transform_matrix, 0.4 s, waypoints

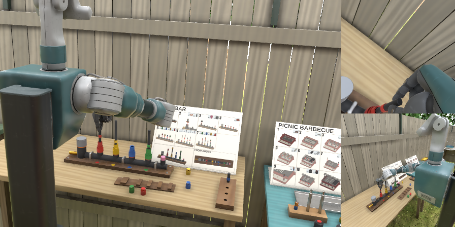R 525 64 181, 4 0 -100, 100 0 4, 0, tips 16 37 124, 16 57 125, 7 45 63, -10 43 56, -22 42 51. Base. Camera -869 -568 745, 93 20 -30, 22 -97 5
matrix: -0.002 0.999 0.044 0.525 1.000 0.002 0.004 0.064 0.004 0.044 -0.999 0.181; gripper: 0.000; thumb: 0.016 0.037 0.124; index: 0.016 0.057 0.125; middle: 0.007 0.045 0.063; ring: -0.010 0.043 0.056; little: -0.022 0.042 0.051
base: 0.000 0.000 0.000

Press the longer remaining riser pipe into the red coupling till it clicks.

matrix: -0.002 0.999 0.044 0.525 1.000 0.002 0.004 0.064 0.004 0.044 -0.999 0.171; thumb: 0.019 0.066 0.110; index: 0.022 0.028 0.110; middle: 0.007 0.044 0.064; ring: -0.011 0.043 0.055; little: -0.021 0.041 0.052
